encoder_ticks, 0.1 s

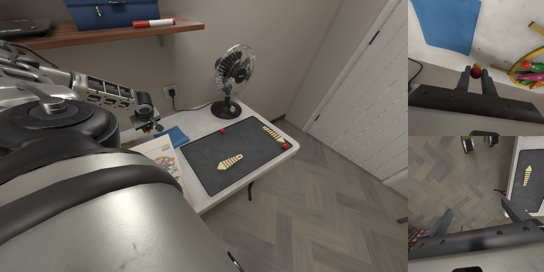R joints 104 32 -68 101 -71 115 -104, 384 -120 1202, 0 0 -100, 0 100 0, 110. L joints 72 104 -110 104 54 -55 106, 228 622 858, 3 42 -91, -100 5 -1, 25. Torso joints 459. Base. Head 49 46. Camera 93 60 1333, 46 52 -72, 75 -66 0
3228,2415,1270,3202,1237,3359,861,110,2863,3236,801,3229,2663,1420,3252,25,459,0,0,2048,2602,2570

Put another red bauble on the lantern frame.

3227,2416,1270,3204,1237,3358,861,110,2846,3285,792,3204,2683,1470,3213,0,459,0,0,2048,2601,2570
